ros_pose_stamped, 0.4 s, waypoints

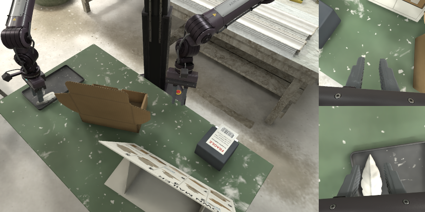R 596 -380 866, 16 -10 -98, -54 -84 0, 39. L 564 226 971, 44 0 -90, -1 -100 0, 24. Base. Camera 1128 254 1690, -59 -10 -80, -21 98 3
right_pose: {position: {x: 0.5963, y: -0.3801, z: 0.8661}, orientation: {x: 0.955, y: -0.280, z: 0.090, w: 0.028}}
right_gripper: {position: 0.0387}
left_pose: {position: {x: 0.5645, y: 0.2263, z: 0.9710}, orientation: {x: 0.974, y: -0.002, z: 0.225, w: 0.001}}
left_gripper: {position: 0.0239}
base: {forward: 0.0000, left: 0.0000, turn_left: 0.000}

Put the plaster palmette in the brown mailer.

right_pose: {position: {x: 0.5976, y: -0.3808, z: 0.8413}, orientation: {x: 0.954, y: -0.283, z: 0.091, w: 0.028}}
left_pose: {position: {x: 0.5635, y: 0.2265, z: 0.9716}, orientation: {x: 0.974, y: -0.002, z: 0.225, w: 0.001}}
